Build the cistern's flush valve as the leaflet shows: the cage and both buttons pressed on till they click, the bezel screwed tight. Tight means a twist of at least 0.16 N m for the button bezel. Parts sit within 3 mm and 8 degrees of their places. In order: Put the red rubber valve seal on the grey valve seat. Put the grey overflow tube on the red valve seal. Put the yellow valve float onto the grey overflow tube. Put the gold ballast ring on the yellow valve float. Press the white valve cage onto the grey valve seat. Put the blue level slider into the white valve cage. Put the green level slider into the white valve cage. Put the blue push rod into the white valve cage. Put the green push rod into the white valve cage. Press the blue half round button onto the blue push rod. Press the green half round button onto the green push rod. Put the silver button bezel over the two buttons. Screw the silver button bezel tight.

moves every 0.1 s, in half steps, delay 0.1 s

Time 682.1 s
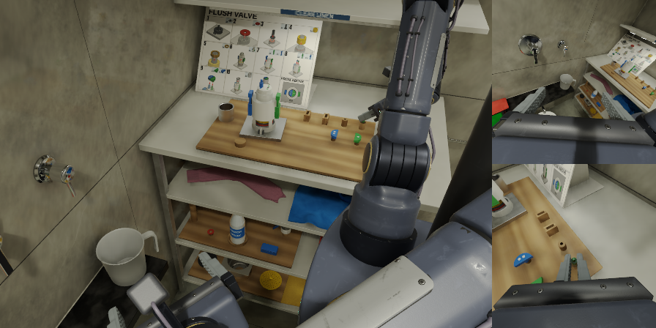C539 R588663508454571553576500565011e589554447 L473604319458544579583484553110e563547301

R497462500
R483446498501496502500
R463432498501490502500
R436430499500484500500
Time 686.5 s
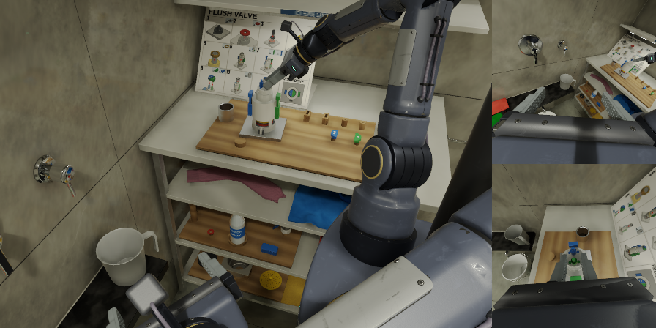C539 R513634507432571516523500597026e585550440 L473604319458544579583484553110e563547301

R509458495
R531460488500502500500
R563492480500504500500
R586526474500504500531
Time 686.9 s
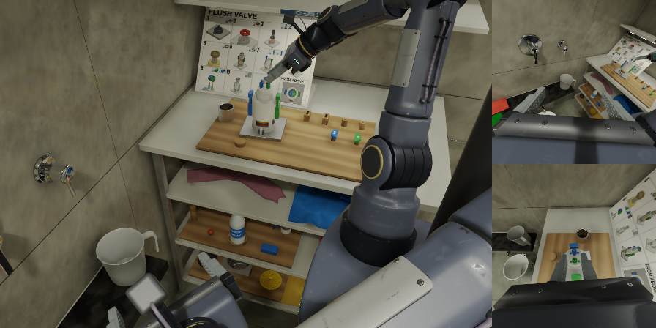C539 R518629506432571517524500597026e587548433 L473604319458544579583484553110e563547301

R590546473500504500500
R588556473500504500500
R586560474500504500500
R586560474500504500500
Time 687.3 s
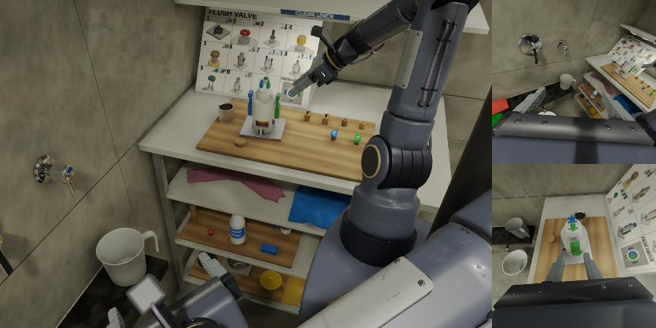C539 R537639500432571519527500596051e587547430 L473604319458544579583484553110e563547301

R588562473500504500500
R589562472500504500500
R586558474500504500500
R577558476499504498500
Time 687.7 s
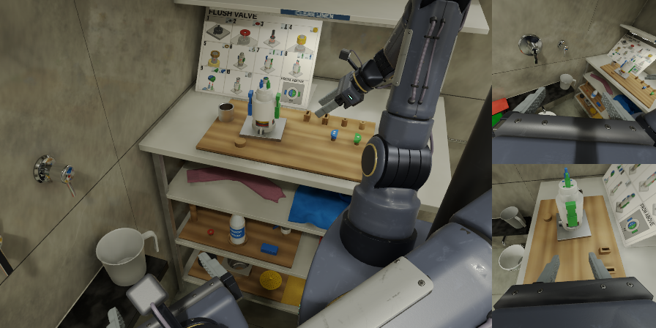C539 R556652494433571522531500595057e587549436 L473604319458544580583484553110e563547301

R561556481499504498500
R539538488
R518518494
hold
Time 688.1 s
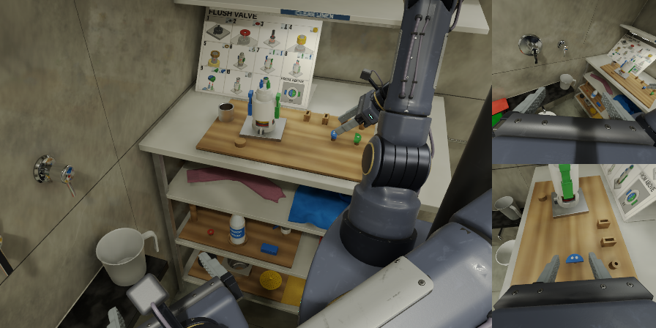C539 R567662491433571523533500595057e587552444 L473604319458544580583484553110e563547301

hold
hold
R491510502e509504508
R484522505e509512521
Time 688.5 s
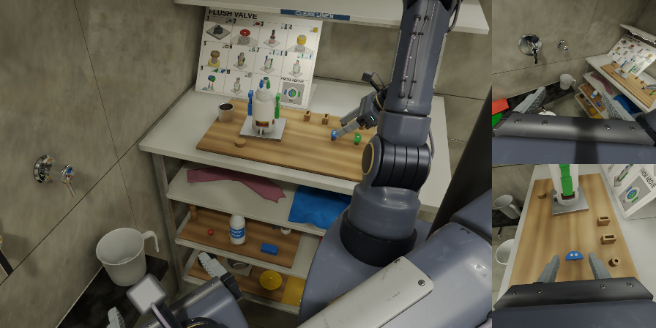C539 R567663491433571523532500595057e588552445 L473604319458544580583484553110e563547301

R485530504501500502500e505516526
R488528501e502516526
R497516500
hold
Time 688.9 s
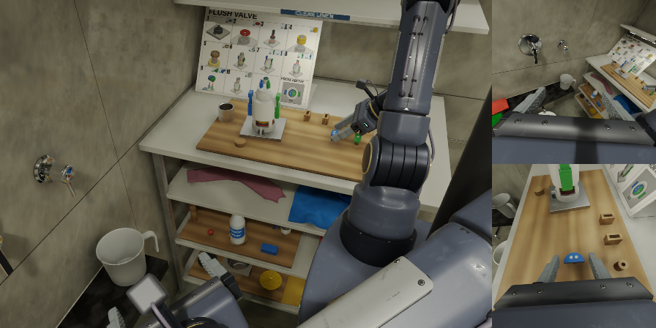C539 R564668492433570523532500595057e588556450 L473604319458544579583484553110e563547301

hold
R500498500500500500460
R500500500500500500460
R499500498500500500460
hold
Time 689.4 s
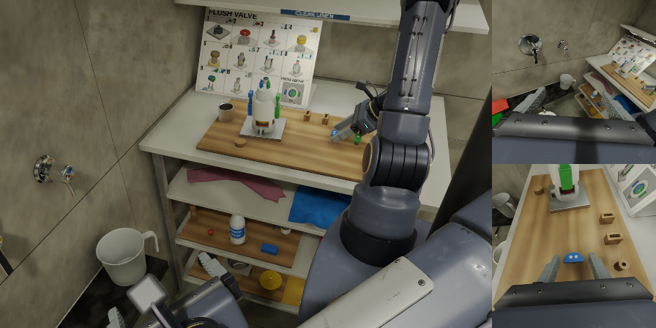C539 R564668492433570523532500595048e588556450 L473604319458544579583484553110e563547301

R500498500500500500460
R500498500500500500490
R502496499500500500490
R502486499500500500490
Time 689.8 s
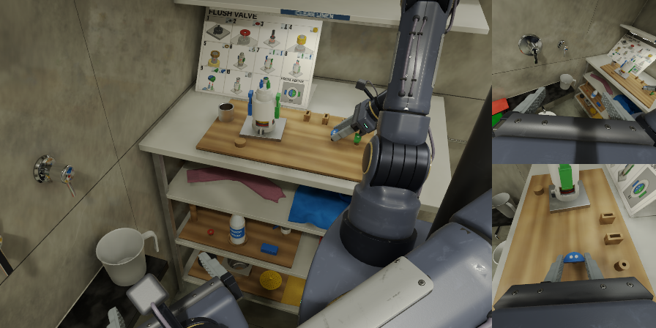C539 R565668492433571523532500595039e588555450 L473604319458544579583484553110e563547301

R499470498
R491448502
R482432503
R466426508500498500500
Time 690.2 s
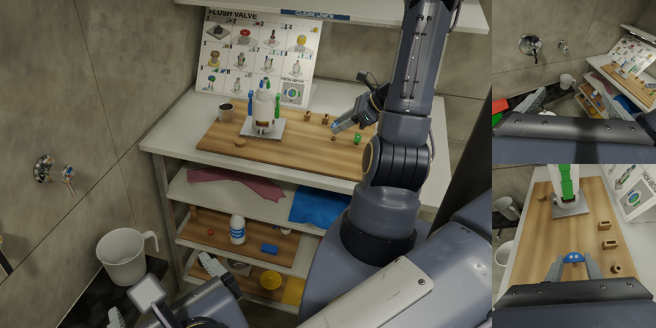C539 R563658492433571523532500595039e587550440 L473604319458544579583484553110e563547301

R450426514500496500500
R436432519
R427440521500496500500
R420444524
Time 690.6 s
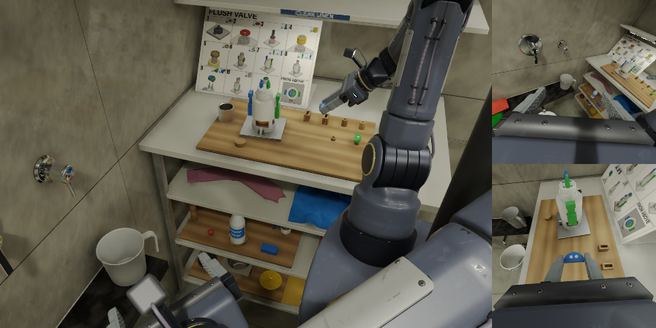C539 R550644496433571521530500595039e587546429 L473604319458544579583484553110e563547301

R416446525501496502500
R413448524501496502500
R413448524501496502500
R416450525500496500500
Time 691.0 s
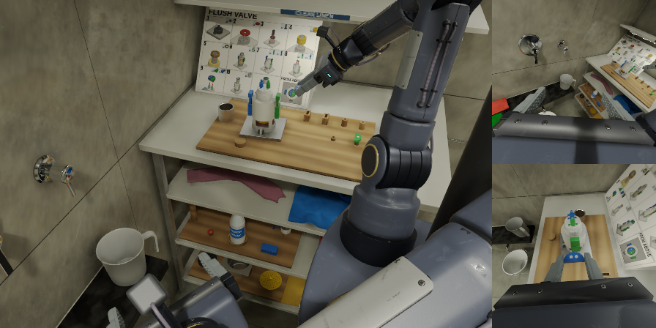C539 R531633501432571519527500596039e588546428 L473604319458544579583484553110e563547301

R418452525500496500500
R420456524501496502500
R427468521
R447490516500498500500
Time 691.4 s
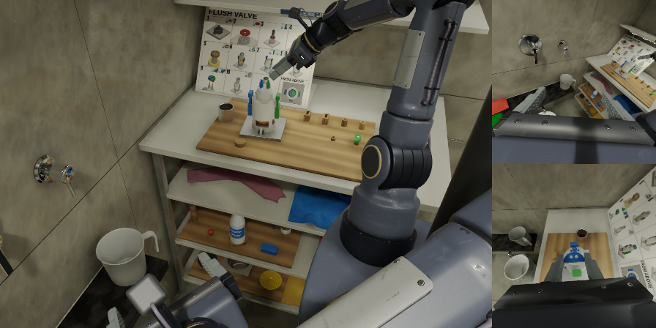C539 R514624507431571517524500597039e587548434 L473604319458544579583484553110e563547301

R466510508500498500500
R485512504
hold
hold
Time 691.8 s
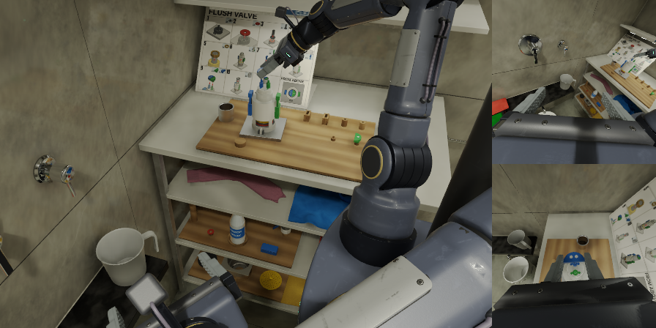C539 R509626508431571517523500597039e585549438 L473604319458544579583484553110e563547301

hold
R503504498
R505510496
R503514498
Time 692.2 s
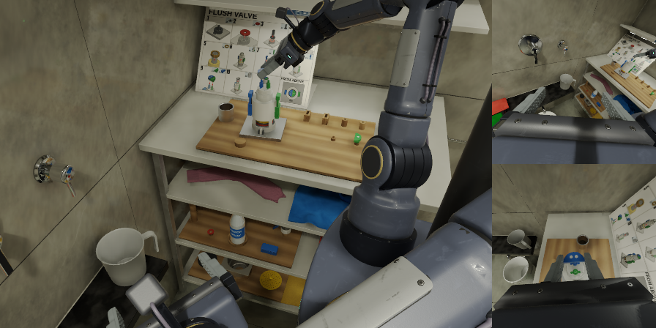C539 R510627508431571517523500597039e585549438 L473604319458544579583484553110e563547301

R502518499
R502520499
R502520499
R502512499
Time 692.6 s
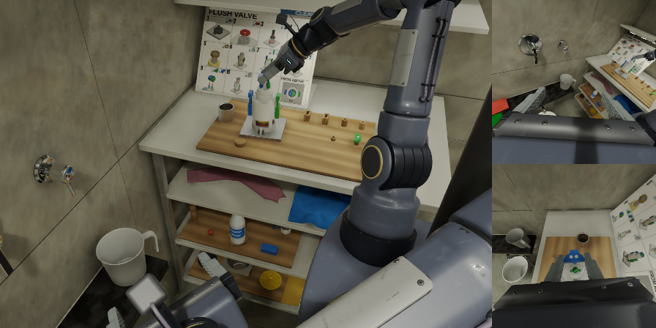C539 R510630508431570517523499597039e585550440 L473604319458544580583484553110e563547301

hold
hold
R502502499
R502496499
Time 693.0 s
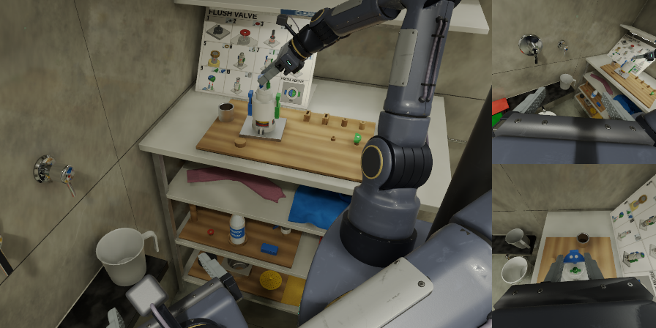C539 R510630508431570517523500597039e585550440 L473604319458544580583484553110e563547301

hold
hold
hold
R502496499500500500515
hold
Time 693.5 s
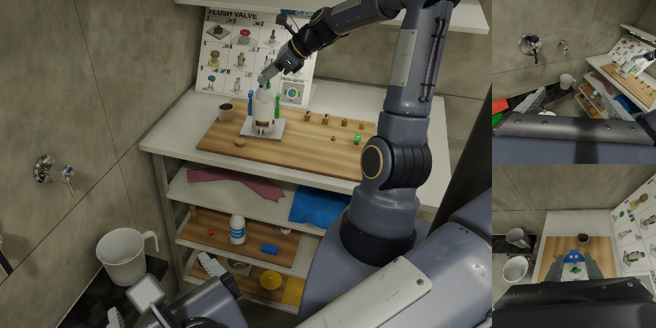C539 R510630508431571516523501597039e585550440 L473604319458544579583484553110e563547301

hold
hold
hold
hold
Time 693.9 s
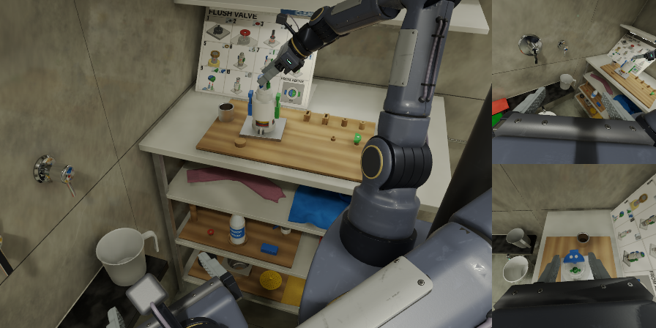C539 R510630508431571516523500597054e585550440 L473604319458544579583484553110e563547301

R505484496
R512456496500500497500
R536456487499500493500
R572490475496502485500
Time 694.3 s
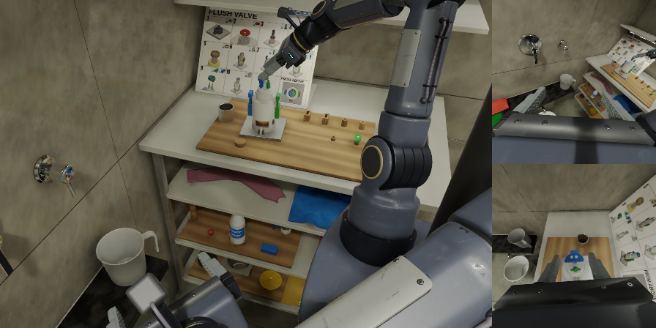C539 R513624507433573516523500597054e587548435 L473604319458544579583484553110e563547301

R594526471495504481505
R600548469494504479500
R601558470493504478500
R602562469493504478500
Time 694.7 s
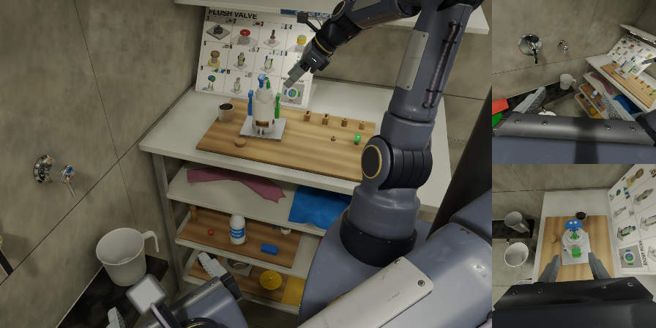C539 R534632500445582515526500597054e588546427 L473604319458544579583484553110e563547301

R598560470494502479505
R600560469494502479497
R600558469494504479500
R601558467493504478500
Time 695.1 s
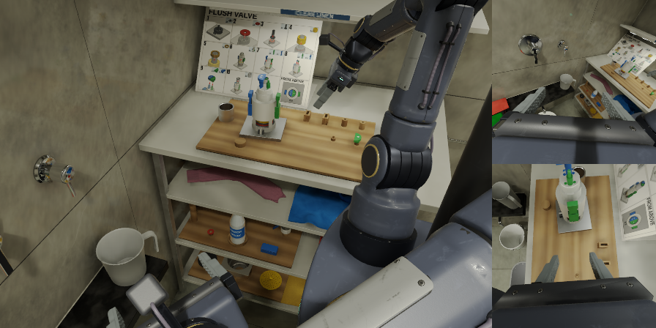C539 R556645494458590512529500596059e588546424 L473604319458544579583484553110e563547301

R600558469493504478500
R598558470494504479500
R588556473494504482500
R570552476495502484500
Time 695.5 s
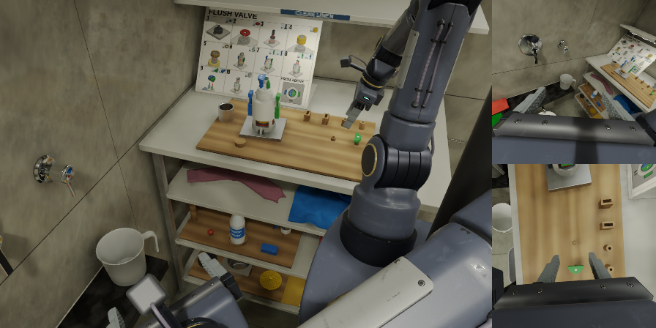C539 R576658487472596509531500595056e587546427 L473604319458544580583484553110e563547301

R546540485497502490500
R521518491498500494500
R506502498
R500498500
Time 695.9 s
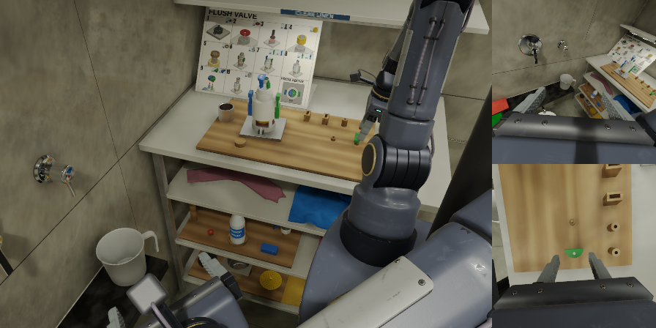C539 R582663485477597507531500595056e587547431 L473604319458544580583484553110e563547301

hold
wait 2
R498500501
hold
R500500500
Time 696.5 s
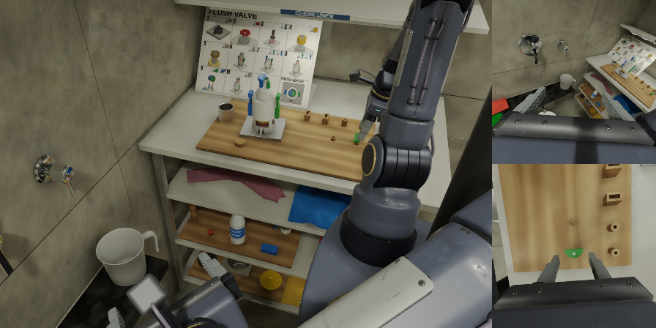C539 R582663486477597507531500595056e587547431 L473604319458544579583484553110e563547301

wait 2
R496524501501502502500
R491544502501504502460
R494534502500502500460
R497512500500500500460
